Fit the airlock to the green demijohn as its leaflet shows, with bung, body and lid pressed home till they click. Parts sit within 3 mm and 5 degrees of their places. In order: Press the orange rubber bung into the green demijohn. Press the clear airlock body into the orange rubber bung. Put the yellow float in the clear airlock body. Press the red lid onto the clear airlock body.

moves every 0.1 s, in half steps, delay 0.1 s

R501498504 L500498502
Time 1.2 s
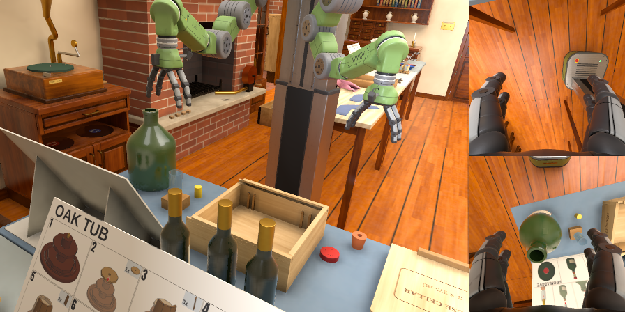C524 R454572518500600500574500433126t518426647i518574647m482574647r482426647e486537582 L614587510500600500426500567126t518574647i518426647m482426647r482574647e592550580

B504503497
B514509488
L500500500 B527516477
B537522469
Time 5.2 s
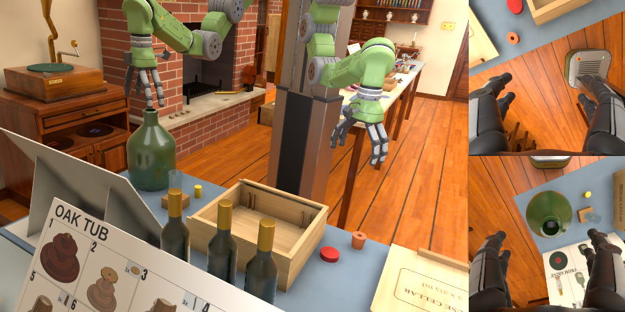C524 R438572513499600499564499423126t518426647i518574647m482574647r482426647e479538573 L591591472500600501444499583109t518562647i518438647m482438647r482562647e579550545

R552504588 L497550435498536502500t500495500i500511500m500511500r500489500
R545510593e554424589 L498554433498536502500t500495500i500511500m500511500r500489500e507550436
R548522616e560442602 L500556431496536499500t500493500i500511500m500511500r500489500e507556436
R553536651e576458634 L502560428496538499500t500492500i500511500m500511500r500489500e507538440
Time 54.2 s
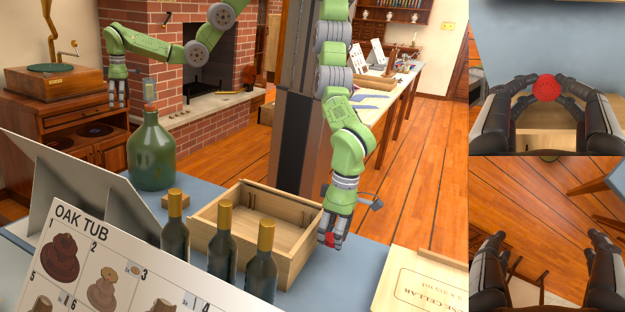C524 R392600599500600499511499401126t518426647i518574647m482574647r482426647e466551616 L569627427500600500448500415025t520520645i518479646m482479645r482520646e575550503

L477404517
L453416534
L433428545
L424438552
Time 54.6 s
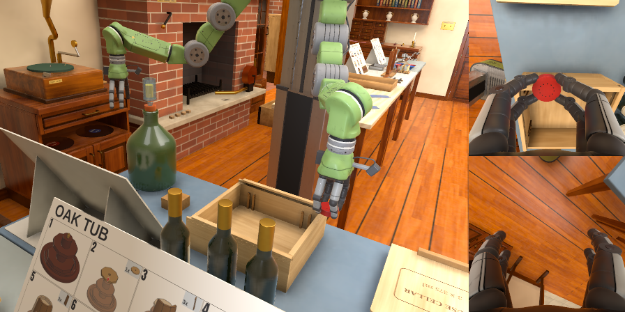C524 R392600599500600499511499401126t518426647i518574647m482574647r482426647e466551616 L562608432500600499448499415025t520519645i518479646m482479645r482520646e574550509

L419446555
L419450557
L419452557
L419454555
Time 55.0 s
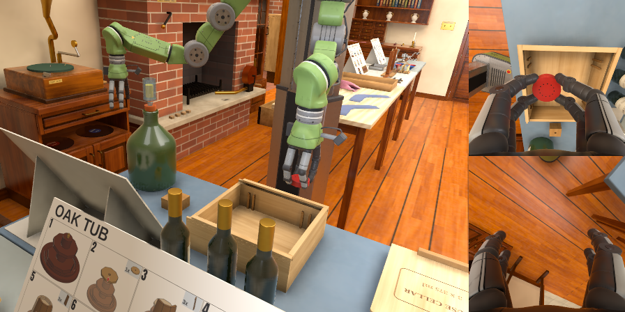C524 R391600600500600499511499401126t518426647i518574647m482574647r482426647e466551616 L545596444500600499448499415024t520519645i518479646m482479645r482520646e569550516

L417454555
L417454557
L419454557
L419452557
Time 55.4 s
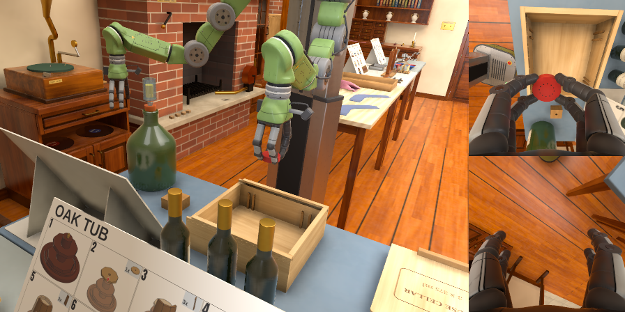C524 R391600600500600499511499401126t518426647i518574647m482574647r482426647e466551616 L527586456500600499448499415024t520519645i518479646m482479645r482520646e563547521

L419452557502502500500
L421454557t498475489i501538480m501536482r501464481
L421454557i501538480m501536482r501464481
L421454555i501537480m501536482r501464481
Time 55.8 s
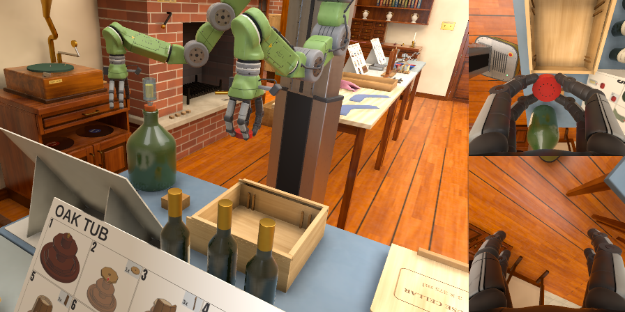C524 R391600600500600499511499401126t518426647i518574647m482574647r482426647e466551616 L509576468500600499447500415024t520519645i518479646m482479645r482520646e557542523

L421452555i502537480m502536482r502464481
L421452555i502537480m502536481r502464480
L421450555i502537480m502536481r502464480
L423450556i502537480m502536481r502464480
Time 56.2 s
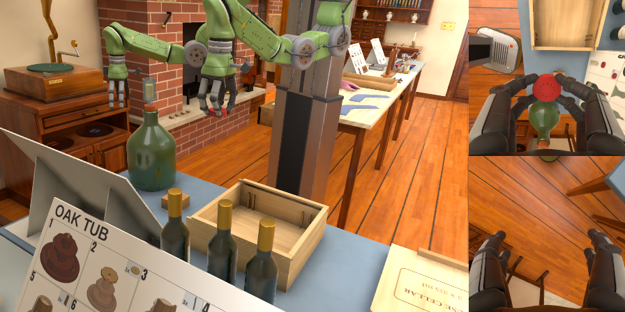C524 R391600600500600499511499401126t518426647i518574647m482574647r482426647e466551616 L492566480501600500447500415024t520519645i518479646m482479645r482520646e549533525

L423450556i502537480m502536482r502464481
L423450556i502537480m502536482r502464481
L421450555i502537480m502536482r502464481
L421450555i502537480m502536482r502464481
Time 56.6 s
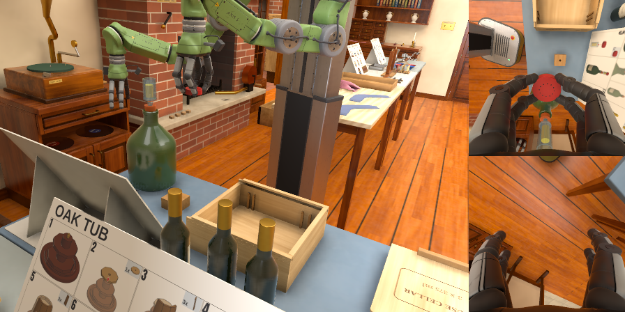C524 R391600600500600499511499401126t518426647i518574647m482574647r482426647e466551616 L474556492501600500447500415024t520519645i518479646m482479645r482520645e538523527

L421454555i502537480m502536482r502464481
L421460555i502537480m502536482r502464481
L422468553i502537480m502536482r502464481
L426478550i502537480m502536482r502464481
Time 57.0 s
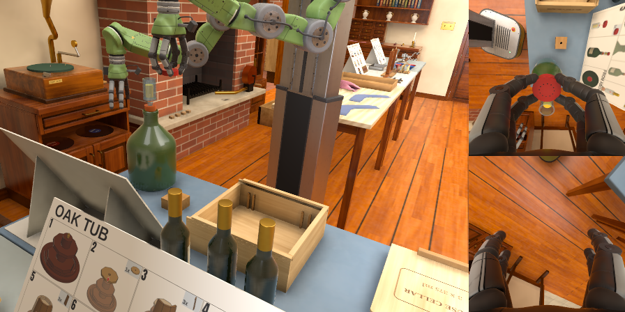C524 R391600600500600499511499401126t518426647i518574647m482574647r482426647e466552616 L456547504501600500447501415024t520519645i518479646m482479645r482520645e525513529

L437492541i502538480m502536482r502464481
L449502531t497475489i502538480m503536482r502464481
L465506521i503537480m503536482r503464481
L480506513i503537480m503536482r503464481
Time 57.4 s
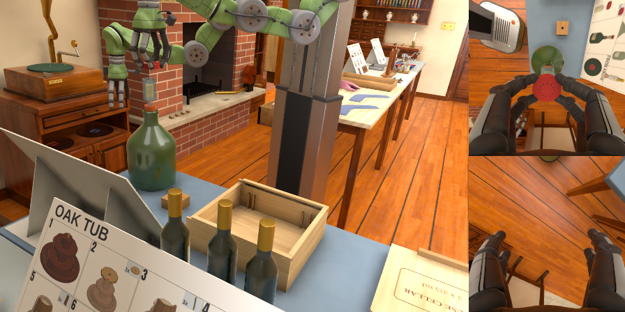C524 R391600600500600499511499401126t518426647i518574647m482574647r482426647e466552616 L442546513501600500447501415024t520520646i518479646m482479645r482520645e513509532

L493504507t498475488i503537480m503536481r503464481
Li503537480m503536481r503464481
Li503537480m503536482r503464481
Li503537480m503536482r503464481
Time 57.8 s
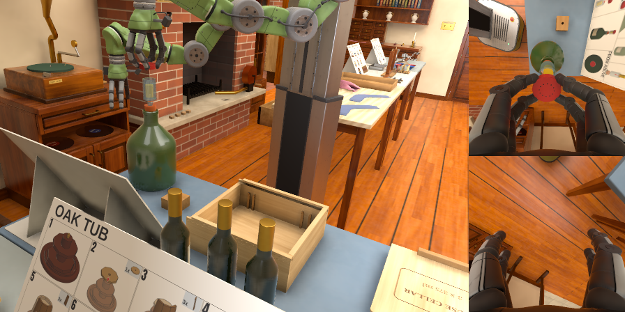C524 R391600600500600499511499401126t518426647i518574647m482574647r482426647e466552616 L440546514500600500447500415024t520520646i518479646m482479645r482520645e510510533

L504498499i503537480m503536482r503464481
Li503537480m503536482r503464481
L504500499498500498500i503537480m503536482r503464481
L504504499495500491500i503537480m503536482r503464481
L502506498492500487500i503537480m503536482r503464481
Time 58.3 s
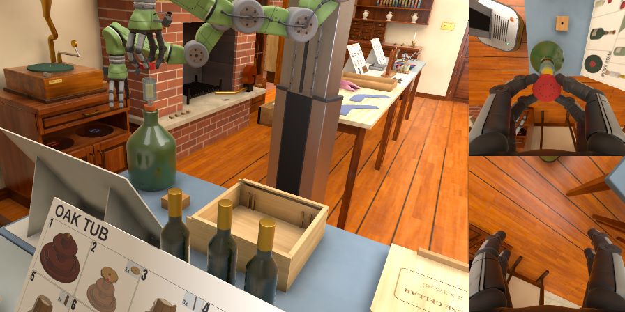C524 R391600600500600499511499401126t518426647i518574647m482574647r482426647e466552616 L440547514501600500447500415024t520520646i518479646m482479645r482520645e510510533

L502506500490500486500i503537480m503536482r503464481
L502508500490502486500i503537480m503536482r503464481
L502506500492502487500i503537480m503536482r503464481
L504506501492500487500i503537480m503536482r503464481
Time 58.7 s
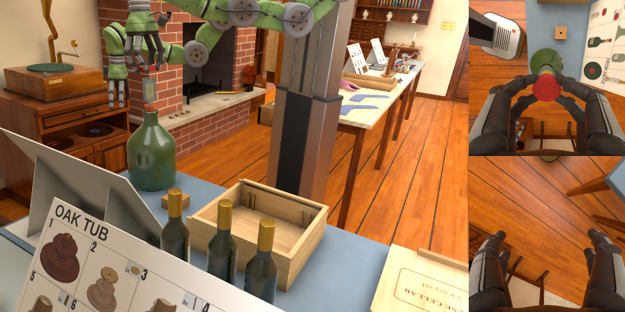C524 R391600600500600499511499401126t518426647i518574647m482574647r482426647e466552616 L439549513511599493447500415024t520520646i518479646m482479645r482520645e506506534

L504508501490500486500i503537480m503536482r503464481
L502508500490500486500i503537480m503536482r503464481
L502508502492500489500i503537479m503536481r503464480
L504508501493500491500i503537479m504536481r503464480
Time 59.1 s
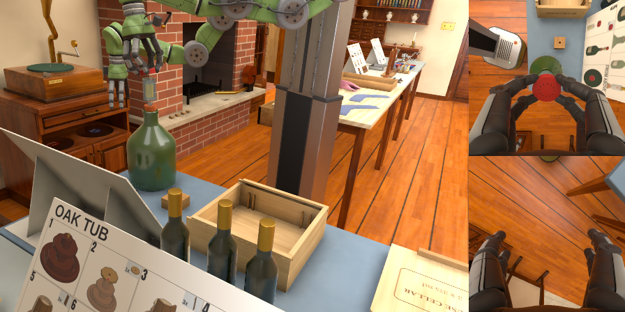C524 R391600600500600499511499401126t518426647i518574647m482574647r482426647e466552616 L439551513522597487447500415024t520520646i518479646m482479645r482520645e501501536

L506508501i504537480m504536481r504464480
L506504499i504537480m504536481r504464480
L506504499i504537480m504535481r504464480
L508504499t497475488i504537480m504535481r504464480
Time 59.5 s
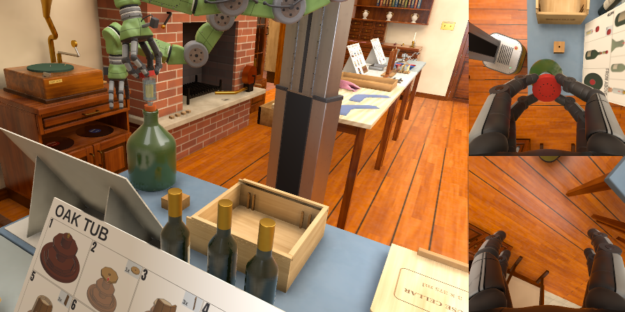C524 R391600600500600499511499401126t518426647i518574647m482574647r482426647e466552616 L439553513526595484447500415024t520520646i518479646m482479645r482520645e499499537

L510502499i504537480m504535481r504464480
L512500498500500502500i504537480m504535482r504464480
L513498496501500504500i504537480m504535481r504464480
L513500496505500507500i504537480m504535481r504464480
